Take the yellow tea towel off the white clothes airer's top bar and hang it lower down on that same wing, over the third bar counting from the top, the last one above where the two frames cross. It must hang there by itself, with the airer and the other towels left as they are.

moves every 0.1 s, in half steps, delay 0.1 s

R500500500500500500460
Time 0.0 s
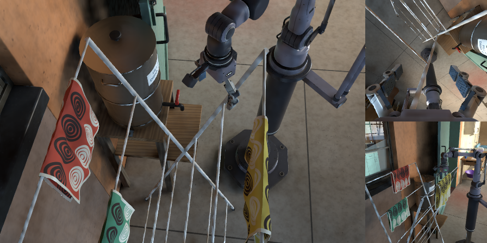C560 R515700383500600500439500579106

R493502515501500504460
R480504541504498513460
R469506572506496523460
R461510595508496534460
R469518606513494543475
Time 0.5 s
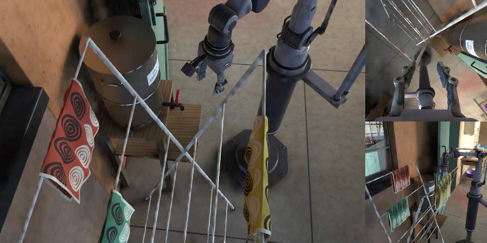C560 R510701394488599503438490578052

R487528607518490550500
R516540590521484553500
R547552565525480553500
R564558530528478550500
R566554495527478543500
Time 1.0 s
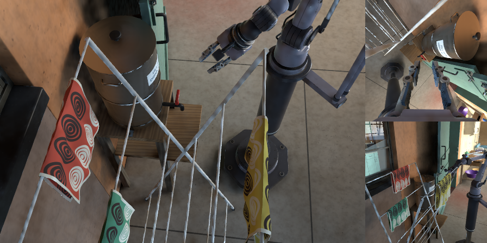C560 R514711417443581515442448563030

R566550473526480539500
R561542454524484537500
R560536439524486535500
R552528434521488532500
R543522432517490529500
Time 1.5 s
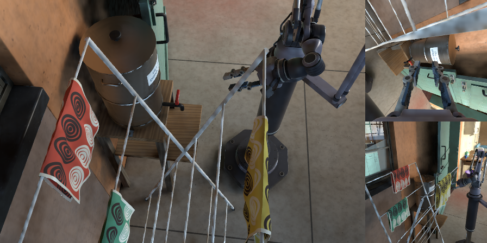C560 R532723406415550518459417539030

R537520431517492527500
R529516428517492529500
R522514421517492531500
R519512418514492533500
R515510415516490535500
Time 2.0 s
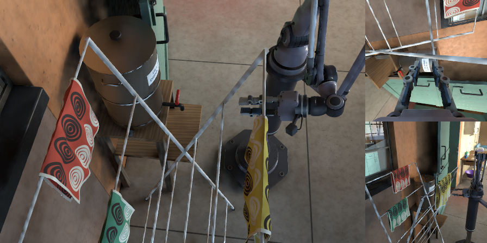C560 R540728386403520516484404522030

R512508409518490538500
R513508403517490542500
R514508397518488546500
R513506391521486551500
R512502388523486553500
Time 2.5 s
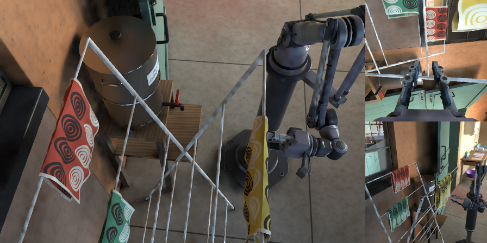C560 R544731360403478505522403505030

R512500388523486555500
R510496396523484555500
R507490404527482554500
R499482413529482554500
R491470423529482554500
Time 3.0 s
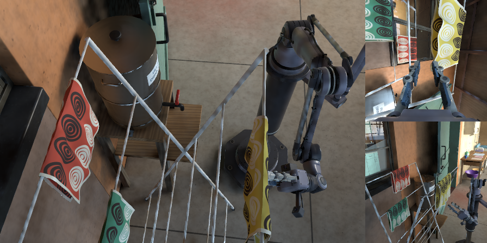C560 R546730332427434482567427492030

R483458436531482552500
R478454453531482544500
R481462472525486531500
R486476487515492517500
R492488497507496507500
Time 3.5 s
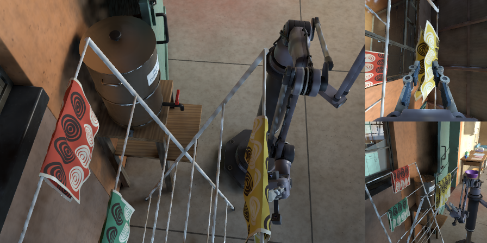C560 R542720319460420456591461488030

hold
hold
hold
R495478495
R490458490500498500500
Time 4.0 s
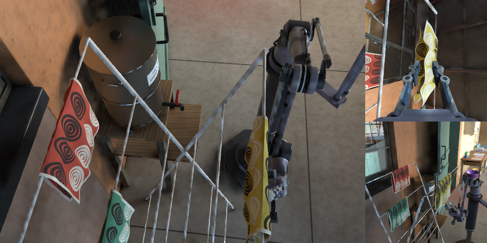C560 R541719318462420454592463489030

R488452488
R490454486
R492460486
R494466489
R497480493
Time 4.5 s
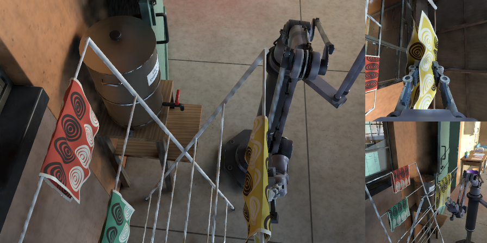C560 R538707315462420454592463489030

hold
hold
R500502500500500500470
hold
R500500500
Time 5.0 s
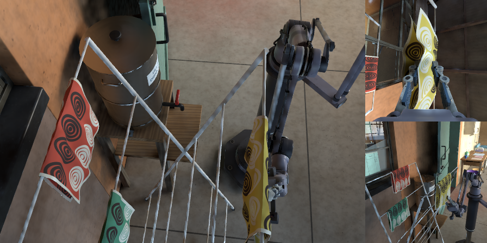C560 R538705314462420454592463489023

hold
hold
hold
R520482502498500487500
R540460503496500475500
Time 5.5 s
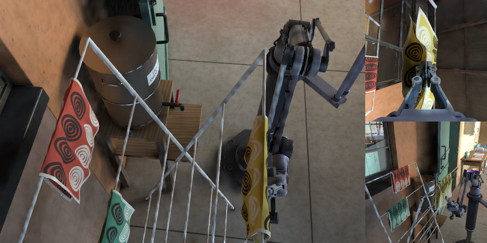C560 R538705314461420454592461489002

R554434506496500463500
R554412506494500456500
R545398508494500452500
R531390510494500452500
R516388511494500454500
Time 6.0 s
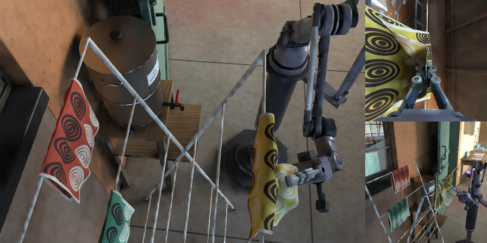C560 R551682316434439457570429492002

R508388512494502456500
R500386514494502456500
R489386516494500456500
R478390519494500456500
R470394519493500458500
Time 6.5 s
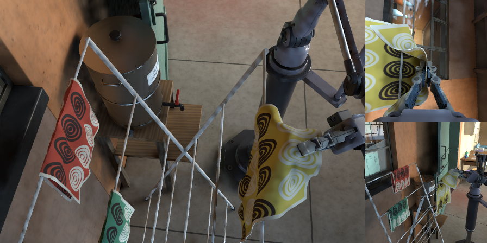C560 R551651319413471460534406496002

R458398521491498458500
R447406523491498458500
R432416529487496457500
R417426534486494455500
R406450536482492454500
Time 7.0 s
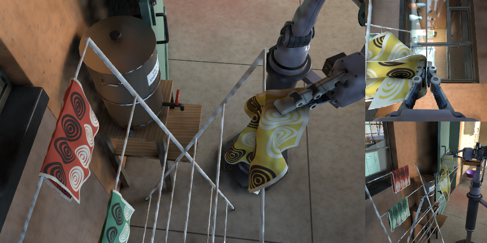C560 R537626326409506459492400505002

R400474539480490454500
R400498539478490453500
R409520535476492451500
R424538529476494451500
R437550525479496449500
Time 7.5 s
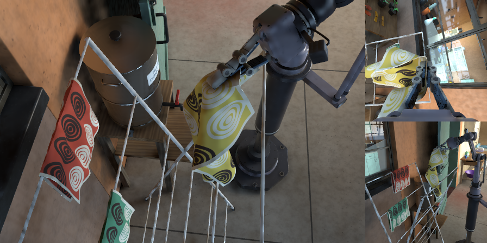C560 R511624336422535448448417521002

R451556522483500448500
R465562516485502447500
R480566509489504445500
R491568505492506444500
R504570501496506444500
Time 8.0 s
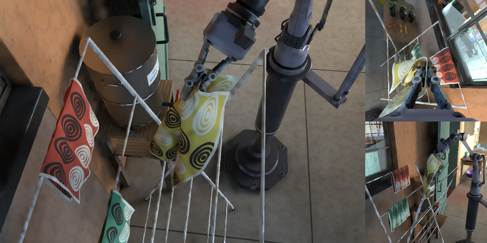C560 R500640341445560441417455532002

R514572500498504443500
R525572498502502443500
R533574498504502444500
R541576499508500445500
R547576498510496445500
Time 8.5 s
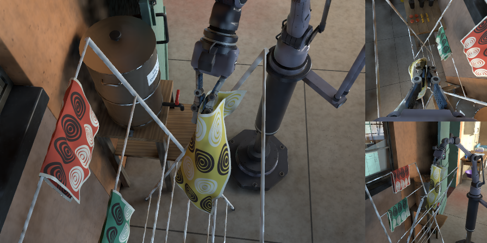C560 R506660341480579442407503536002

R553574499509492449500
R557570500508490453500
R559566502508488457500
R557562502507486459500
R544548502504488468500
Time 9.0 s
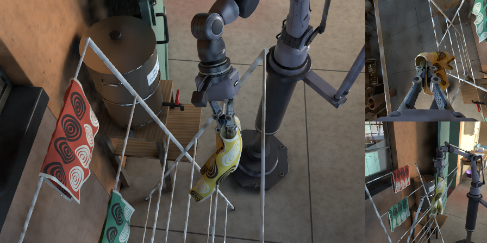C560 R521680341522583449414542529002

R528530501502492480500
R514514500502496490500
hold
hold
hold
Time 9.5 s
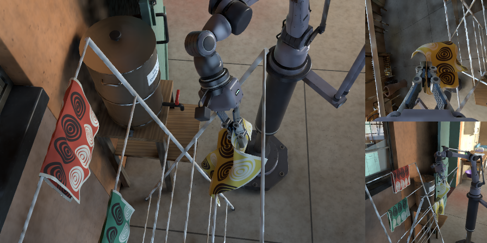C560 R526685341536580451419552526002

R496518499499500506500
R490536500496498511500
R484550501493496517500
R473562503492496523500
R459566505494496523500
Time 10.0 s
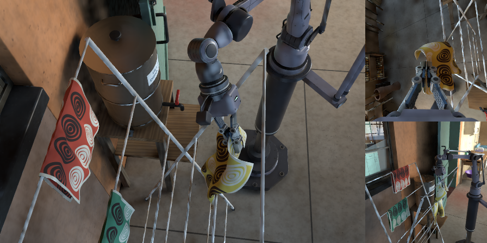C560 R523694341529581449413545522002

R446562507494496521500
R436564507496494522500
R430566508496494524500
R423570509498496522500
R423574509498496522500
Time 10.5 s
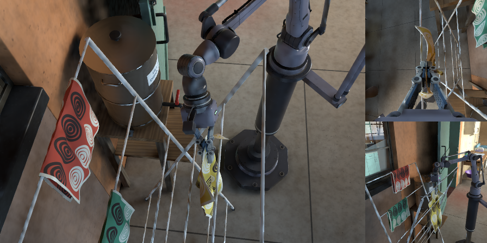C560 R507712343514583445405527516002

R425580509500494522500
R429584510500496522500
R432586508499496526500
R430582508500496533500
R427572509499498538500
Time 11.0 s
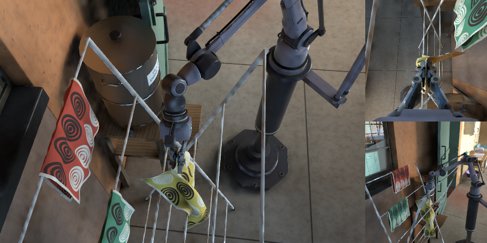C560 R487735345498583445401505512002

R423562509498498546500
R423552509497498548500
R421548508497500548500
R421552508500500545500
R423560509504500535500
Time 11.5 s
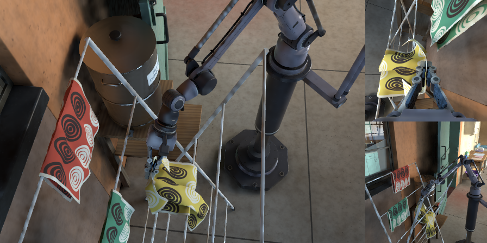C560 R466752347465574443407464510002

R436568507507502519500
R456572506508504503500
R498562502507506481500
R539544497505506460500
R566524493504502454500
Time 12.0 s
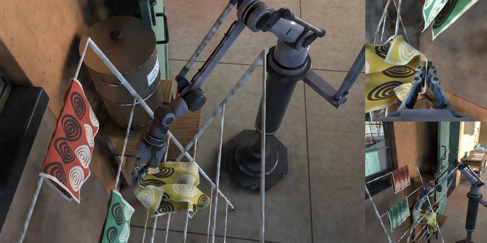C560 R456769348461576448409461511002

R574512493502500454500
R577510491500500453500
R575512491498500453500
R568524492498500453500
R563536491498500453500
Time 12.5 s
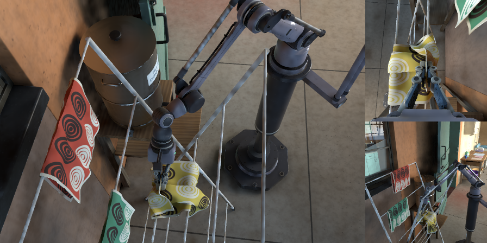C560 R475773347495586449401501512004

R552550493501498458500
R534560494502498464500
R517546497503498474500
R508530499502498486500
R502514500501498494500
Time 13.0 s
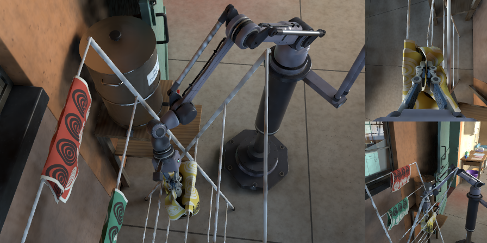C560 R485786345522584450406531511002

hold
hold
hold
hold
hold
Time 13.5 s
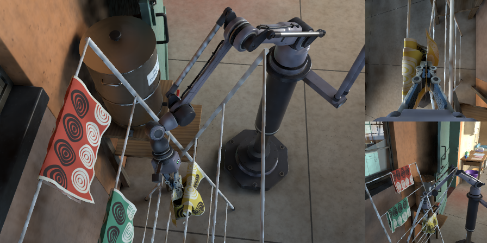C560 R485787345523583450406533511002

hold
hold
hold
hold
hold
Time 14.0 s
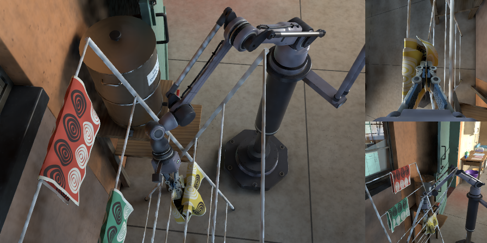C560 R485787345523583450406533511002

hold
hold
hold
hold
hold
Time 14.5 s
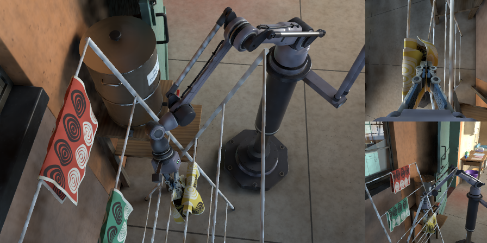C560 R485787345523583450406533511002

hold
hold
hold
hold
hold
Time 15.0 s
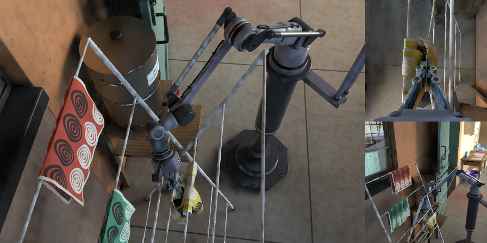C560 R485787345523583450406533511002

hold
hold
hold
hold
hold
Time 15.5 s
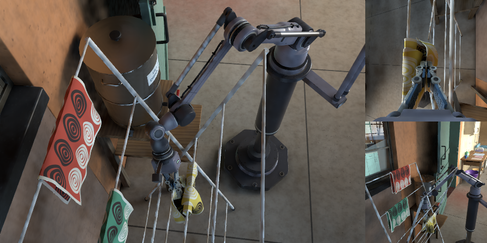C560 R485787345523583450406533511002

hold
hold
hold
hold
hold
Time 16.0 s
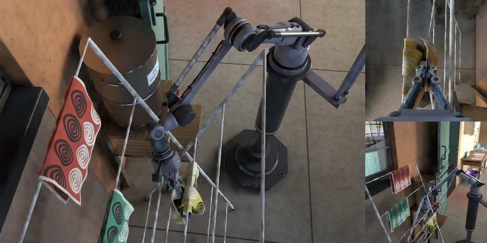C560 R485787345523583450406533511002

hold
hold
hold
hold
R500500500500500500522
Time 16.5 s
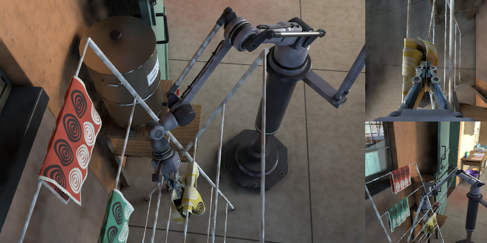C560 R485787345523583450406533511002

hold
hold
hold
R497492506499500504500
R491474519500502512500
